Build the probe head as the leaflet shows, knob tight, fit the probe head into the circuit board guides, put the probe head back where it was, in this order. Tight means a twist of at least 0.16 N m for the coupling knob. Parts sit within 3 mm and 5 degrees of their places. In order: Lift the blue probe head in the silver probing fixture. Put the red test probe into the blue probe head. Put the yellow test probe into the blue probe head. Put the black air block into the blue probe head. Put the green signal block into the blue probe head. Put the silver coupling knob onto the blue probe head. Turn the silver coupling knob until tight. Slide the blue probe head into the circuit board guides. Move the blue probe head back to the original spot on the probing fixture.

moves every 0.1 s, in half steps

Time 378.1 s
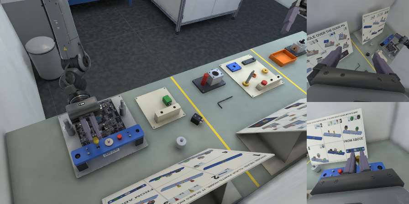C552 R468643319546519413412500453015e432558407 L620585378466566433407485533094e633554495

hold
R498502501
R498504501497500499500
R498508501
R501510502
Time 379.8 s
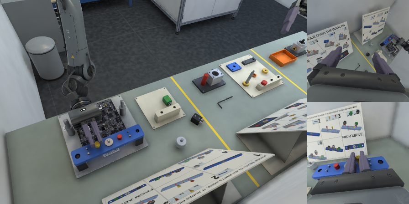C552 R468650319547516413412500453015e445565406 L620585378466566433407485533094e633554495

R500518500e510506502
R500522500e516506496
R498522501e517506493
R499522503e515506494
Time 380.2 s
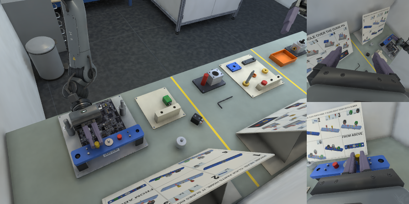C552 R468652319547515413412500453016e448567406 L620585378466566433407485533094e633554495

R499520503e515504494
R499520503e514504493
R499518503e514504493
R499514503e514504493
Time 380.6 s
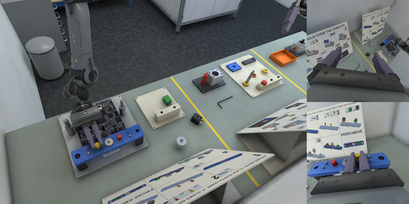C552 R468655319547516413412500453015e451568405 L620585378466566433407485533094e633554495

R499514503e514502493
R499514503e514504493
R499514503e513504491
R501500502500500500500
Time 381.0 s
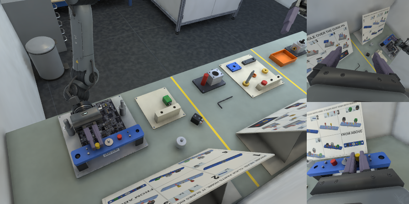C552 R468655319547515413412500453015e454569404 L620585377466566433407485533094e633554495

R499502503504500503500
hold
R498502501
hold
hold
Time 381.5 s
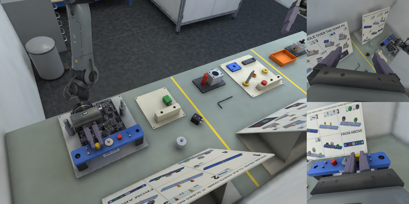C552 R468655319547517413412500453015e452568404 L620585378466566433407485533094e633554495

R498502501500502500510
R498502501503502501508
hold
hold
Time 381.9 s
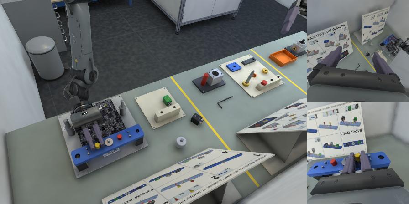C552 R468655319546518413412500453025e452568405 L620585378466566433407485533094e633554495

hold
R499492503
R497476506
R493468508
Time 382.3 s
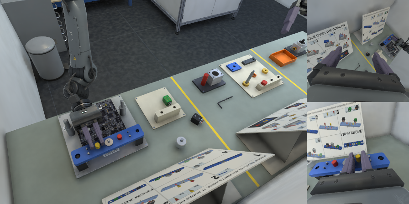C552 R468653320546518413412500453023e446566407 L620585378466566433407485533094e633554495

R496470509
R501480506
hold
hold
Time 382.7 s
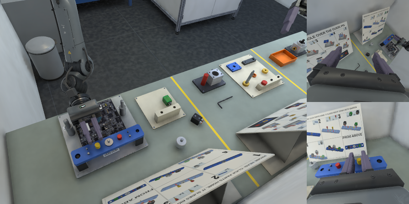C552 R467649321546518413412500453023e439563409 L620585378466566433407485533094e633554495

R500500500500500500477
hold
hold
hold
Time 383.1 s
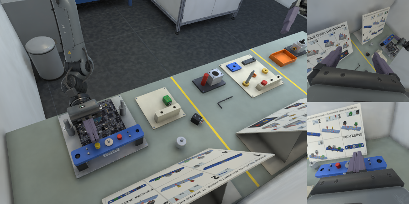C552 R467649321546518413412500453000e439563409 L620585378466566433407485533094e633554495

hold
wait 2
R502504499
R501506497
R501508497
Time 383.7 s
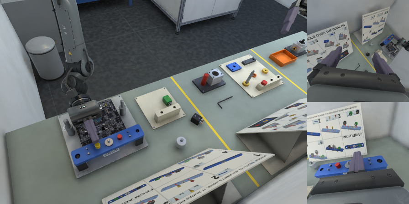C552 R467649321546518413412500453000e440563409 L620585378466566433407485533094e633554495

R500510500
R500510500
R501512502
R499514503
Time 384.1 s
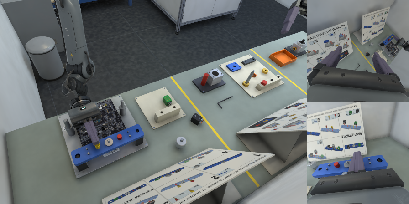C552 R467651320546517413412500453000e443565408 L620585378466566433407485533094e633554495

R501514502
R501514502
R500516504
R499520507
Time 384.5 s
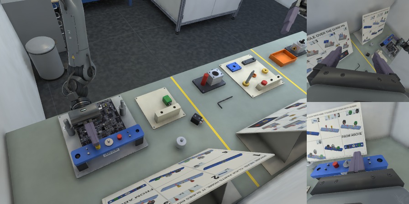C552 R468651320546516413412499453000e446566407 L620585377466566433407485533094e633554495

R500524509
R502502504502500499500
R501502506503500501500
hold
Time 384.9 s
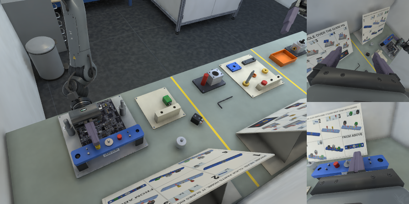C552 R468651320546515413412500453000e447567407 L620585378466566433407485533094e633554495

hold
R501502502
hold
R498498501
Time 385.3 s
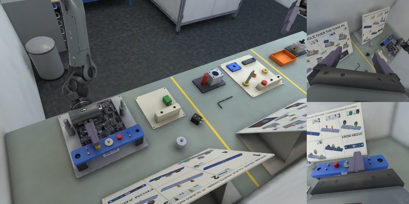C552 R468651320546515413412499453000e447566407 L620585378466566433407485533094e633554495

R500492500
R499480498
R499470498
R510470506504500503540
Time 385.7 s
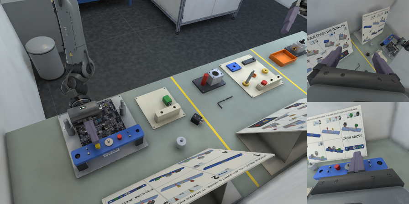C552 R468647320546516413412499453000e440563408 L620585378466566433407485533094e633554495

R536484517508498507540
R561500527513496511540
R582510532517494516540
R590514539521494518537
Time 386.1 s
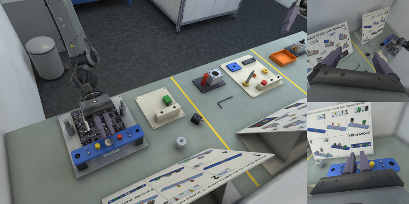C552 R480646325546528416413496451023e430557408 L620585378466566433407485533094e633554495

R592516543522492520500
R592518543522490520500
R593516540521490518500
R593518540523490518500
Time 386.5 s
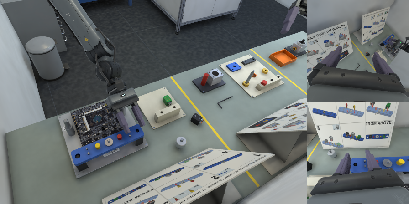C552 R501650334545548425417492445046e429556405 L620585378466566433407485533094e633554495

R591520541523490518500
R591518541521490518500
R592518543523490518500e537524497
R593520544524488517500
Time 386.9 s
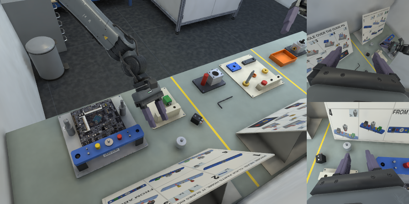C552 R521654344542566438423491437046e436560403 L620585378466566433407485533094e633554495

R589520542522488516500
R589520542522488516500
R590520543523486515500
R590520543523486515500
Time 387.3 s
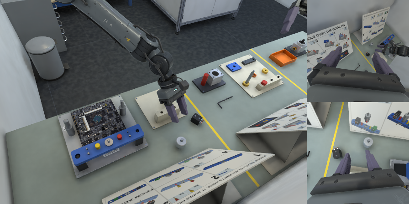C552 R541659353539580455431493428046e448566400 L620585378466566433407485533094e633554495

R589522542523486515500e576526499
R581522539522488511500
R560520532518490509500
R535518520513492507500
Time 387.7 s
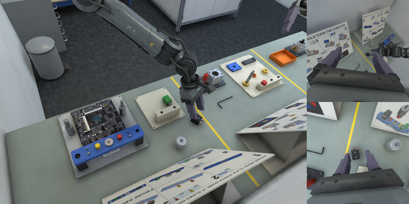C552 R559664362534590471438499422046e464571400 L620585378466566433407486533094e633554495

R514516506
R503514501503500501500
R498510501
R500506500
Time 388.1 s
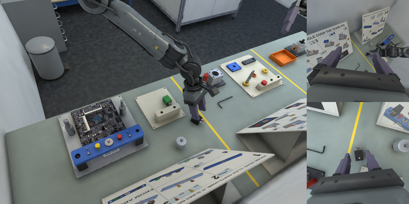C552 R560667363533591475439500421046e467571399 L620585378466566433407485533094e633554495

hold
R500502500
hold
hold
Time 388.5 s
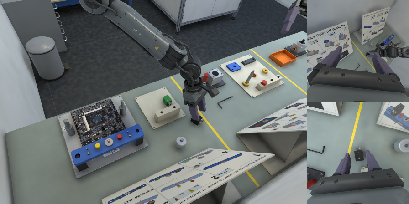C552 R560668363533591475439500421046e468571399 L620585378466566433407485533094e633554495

R502510495499502498500
R503520492498502496500
R503524496
R502524499
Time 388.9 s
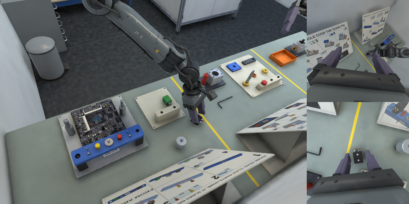C552 R561672362534590474438500421046e470572399 L620585378466566433407485533094e633554495

R502518499
R500510500
hold
hold
R500500500500500500460
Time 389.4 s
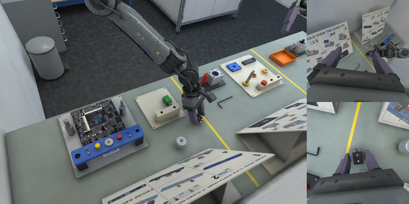C552 R561674362534590474438500421046e472572399 L620585378466566433407485533094e633554495

R500500500500500500460
R500500500500500500460
R500500500500500500460
hold
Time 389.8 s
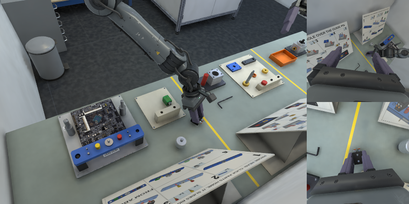C552 R561674362534590474438500421027e472572399 L620585378466566433407485533094e633554495

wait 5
R500494500
R500486500
R500478500
R498474501503502501500e486500507
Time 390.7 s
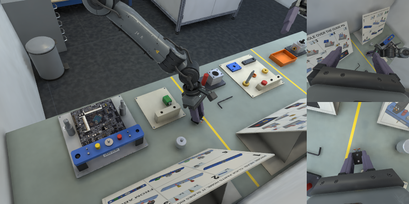C552 R561671362534590474438500421027e470572399 L620585378466566433407485533094e633554495

R494474501513504507500e496502509
R489476501523510515500
R479476495532520519500
R470476495538530521500
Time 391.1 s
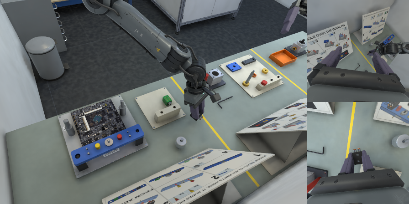C552 R558666362523596486431506428027e471572401 L620585378466566433407485533094e633554495

R465478493536538522500
R462480492533544521500
R461482491529548521500e551504534
R461484491524550519500e546502528
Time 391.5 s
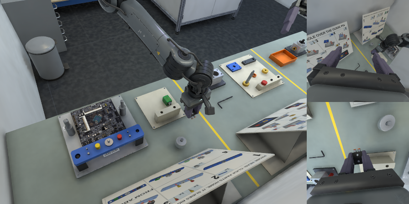C552 R550661360507600506411509456027e481574408 L620585378466566433407485533094e633554495

R463486490519552519500e536500517
R462486488516552521500e531500511
R464486487513552520500
R464486487511554521500
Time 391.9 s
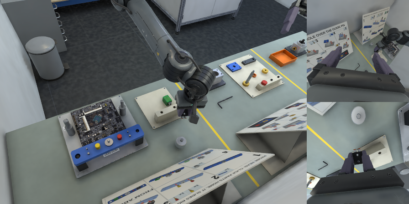C552 R542658357498598518400499495027e488574411 L620585378466566433407485533094e633554495

R463486485508554520500
R463486485507554521500
R463488485504552521500
R465488484504552521500
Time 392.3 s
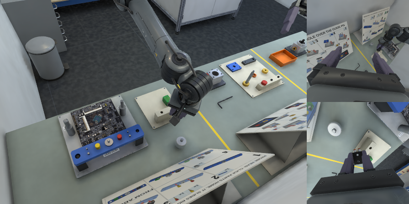C552 R533655354491596525408483535027e490573411 L620585378466566433407485533094e633554495

R462488484502552521500
R464488483500552522500
R462490484498552522500
R463490485498552522500
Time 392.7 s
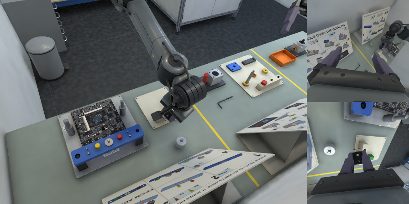C552 R525652350487595530434470568027e489573408 L620585378466566433407485533094e633554495

R463490485498554522500
R466490482496554522500
R464490483496552522500
R462492484496550522500
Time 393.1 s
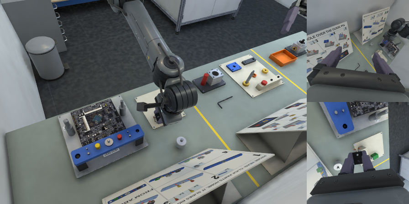C552 R517650347485593533473464589027e486573406 L620585378466566433407485533094e633554495

R462492484496550522500
R464492483493552522500
R464492483491552522500
R465494484491552522500
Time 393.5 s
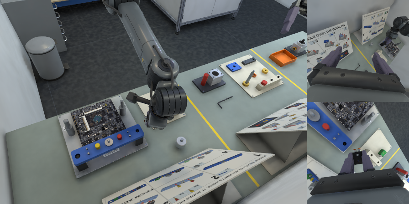C552 R509648343483592535516467593027e483573403 L620585378466566433407485533094e633554495

R464494483491552522500
R464494483493550522500
R461494482491550522500
R464494483491552522500
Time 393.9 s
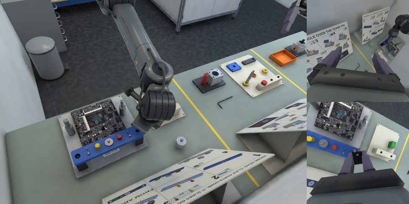C552 R500647339481591536557480580027e480573399 L620585378466566433407485533094e633554495

R464496483491552522500
R466498482491550522500
R472500485491542518500
R480504492492532515500
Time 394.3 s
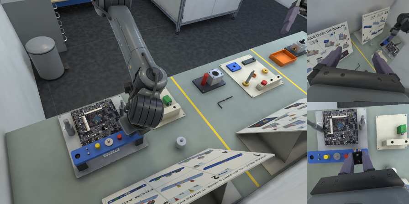C552 R493647335481591537584496554027e478572395 L620585378466566433407485533094e633554495

R489510497496518509500
R497512499
R502510499
R502508499
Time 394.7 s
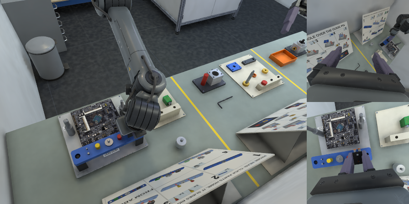C552 R492649335480591537588500547027e478571394 L620585378466566433407485533094e633554495

hold
R500500500
hold
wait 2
R498500501
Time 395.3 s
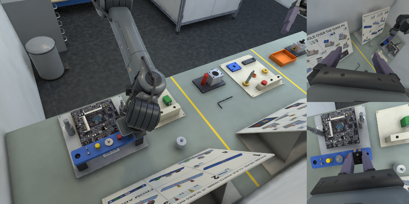C552 R492650335480591537588500547027e479571394 L620585378466566433407485533094e633554495

R494502501
R494502501502502499500
R498504501
R500506500
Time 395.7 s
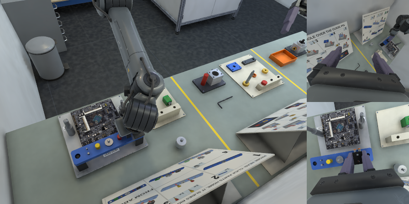C552 R491650335481590538589499547027e479571394 L620585378466566433407485533094e633554495

R500508500
R500508500
R500506500
R500506500
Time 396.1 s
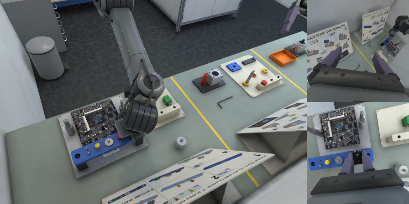C552 R491652335481590538589499547027e480571394 L620585378466566433407485533094e633554495

R500508500
R500508500
R500510500
R498514501
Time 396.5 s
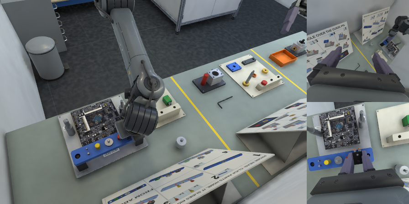C552 R491653335480590539589499546027e481571393 L620585378466566433407485533094e633554495

R498516501
R498518501
R498520501e512500494
R498522501
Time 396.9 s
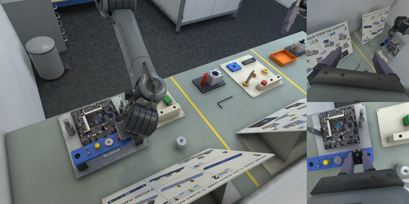C552 R491654335480590539589500546028e482571392 L620585378466566433407485533094e633554495

R499498503
R499492503
hold
hold
hold
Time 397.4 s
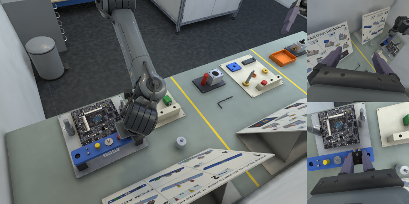C552 R491654335481591538588499547027e481571393 L620585378466566433407485533094e633554495

hold
R498494501
R498492501
hold
hold
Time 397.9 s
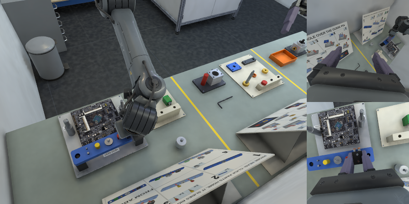C552 R491653335482591538588499547027e481571393 L620585378466566433407485533094e633554495

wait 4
R499500503500500504510
R499500503500500504508
hold
hold
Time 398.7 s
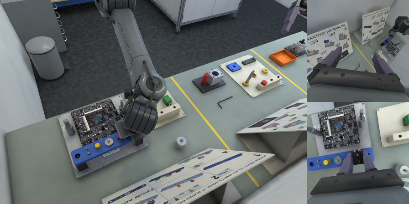C552 R491653335481591538589499546037e481571393 L620585378466566433407485533094e633554495

hold
hold
hold
hold
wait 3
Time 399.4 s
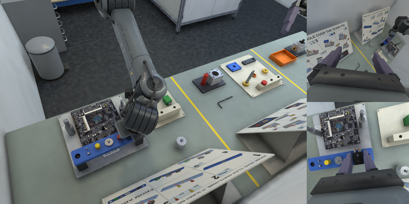C552 R491653335480590538589500547035e481571393 L620585378466566433407485533094e633554495

R499490498
R499480498
R500468500e483498498
R501462502502498499509e477496494
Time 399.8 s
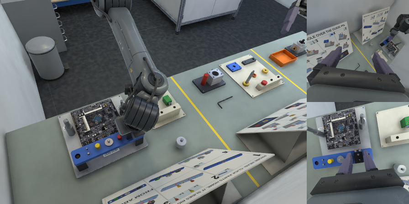C552 R491648335480590538588500547035e478571393 L620585378466566433407485533094e633554495

R503466505503486494500e476498501
R506474512505472488500
R516484521507458483500
R520492530510450479500
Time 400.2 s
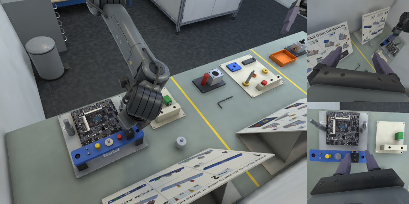C552 R493643339480591536573489567044e473571395 L620585378466566433407485533094e633554495

R523498535510448477500
R525502535509448478500
R525506535507446478500
R524508533507446478500
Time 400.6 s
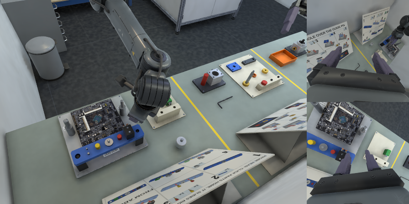C552 R499643346481592534537474589044e473573404 L620585378466566433407485533094e633554495

R524508533509448478500
R524508533506448477500
R522510534504446478500
R522512534505446479500
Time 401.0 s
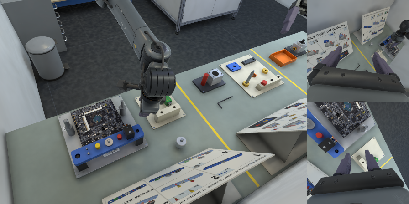C552 R504645354483593531493467594044e474574413 L620585378466566433407485533094e633554495

R524512533505446479500
R526512532502446478500
R524514533502446478500
R523514531501446479500
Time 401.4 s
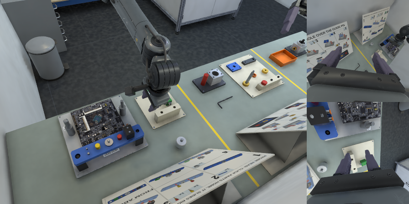C552 R509648361486595527449470581044e475573422 L620585378466566433407485533094e633554495

R523512531499446480500
R524514533499446480500
R525514530496446479500
R525516530494446480500
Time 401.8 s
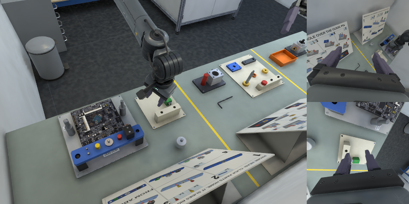C552 R515651368491598520417481552044e474572430 L620585378466566433407485533094e633554495

R523516531493446483500
R524516528492446484500
R524516528489446483500
R524516528486446482500e462490518
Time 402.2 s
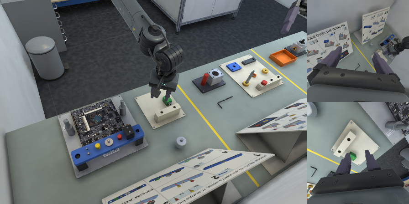C552 R520655374497599510401495513044e468571434 L620585378466566433407485533094e633554495

R524516528483446484500e451490505
R525516526479448486500
R524516524475450486500
R526518525470452486500e420482438
